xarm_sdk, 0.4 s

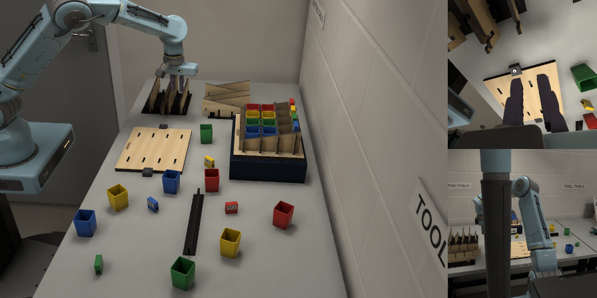R 569 207 140, -1 0 -100, 99 -11 -1, 17. Base. Camera 783 -1057 731, -3 83 -55, 100 5 2
arm.set_servo_cartesian([569.1, 206.7, 140.0, -179.7, 0.1, 83.5])
arm.set_gripper_position(204)
base.move(0.0, 0.0, 0.0)

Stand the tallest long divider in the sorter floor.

arm.set_servo_cartesian([574.3, 241.0, 133.9, -180.1, -0.1, 89.1])
arm.set_gripper_position(168)
